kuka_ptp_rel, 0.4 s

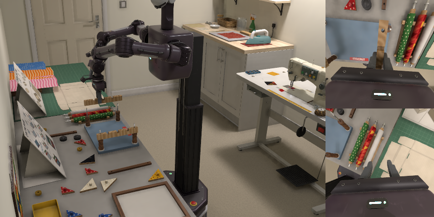R joints 89 99 -95 121 -60 1 -98, 419 -378 211, 36 21 -91, 50 -87 0, 43. L joints 103 -2 -112 83 -69 15 -3, 453 -69 184, 0 0 -100, 2 -100 0, 18. Torso joints 799. Base. Camera 869 1844 997, -36 -84 -41, -92 39 1

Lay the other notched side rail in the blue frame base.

L: PTP_REL {A1 -1.22, A2 -0.28, A3 -0.79, A4 -0.62, A5 0.80, A6 -0.90, A7 -0.24}
L: GRIP(0.4)
